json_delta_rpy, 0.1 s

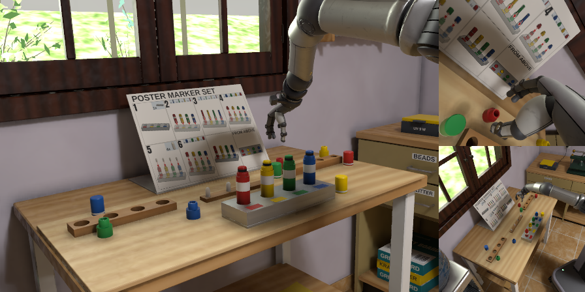R 289 -714 119, 0 0 -100, 43 -90 0, 48, tips 12 9 105, 20 69 105, 5 69 105, -8 34 55. Base. Camera 444 533 365, 2 -98 -21, -100 -1 -4

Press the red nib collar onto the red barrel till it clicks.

{"arm": {"position": {"x": -1.6, "y": -5.0, "z": -11.6}}}
